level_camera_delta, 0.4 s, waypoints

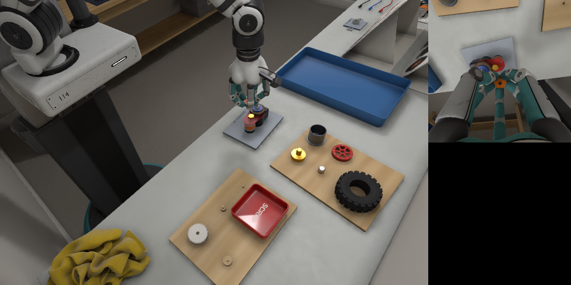R 51 541 616, 0 100 0, -96 0 26, 20, tips 0 -17 146, 17 -6 146, 11 15 146, -10 15 146, -16 -5 146. Camera 680, -7 76 65, 100 9 0

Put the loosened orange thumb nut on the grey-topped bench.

R436525430499514500485t500518489i472511480m481478480r519476480l527509480
